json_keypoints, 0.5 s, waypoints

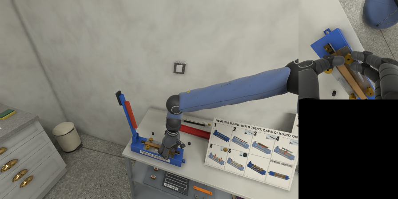R 626 -34 83, 0 0 -100, -72 70 0, 12, tips 0 -20 158, 15 15 160, -15 16 160. Camera 146 9 767, 83 14 -54, 16 -99 0
{"arm": {"points": [625.7, -34.1, 202.8, 637.4, -45.4, 82.8, 614.2, -22.9, 82.7], "thumb": [0.0, -19.5, 158.4], "index": [15.2, 15.0, 159.8], "middle": [-15.2, 15.5, 160.1]}}

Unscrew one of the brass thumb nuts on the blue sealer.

{"arm": {"points": [625.5, -33.3, 202.6, 635.6, -32.0, 82.7, 616.1, -36.1, 82.6], "thumb": [0.0, -12.7, 155.3], "index": [15.2, 9.9, 156.9], "middle": [-15.2, 9.5, 157.1]}}
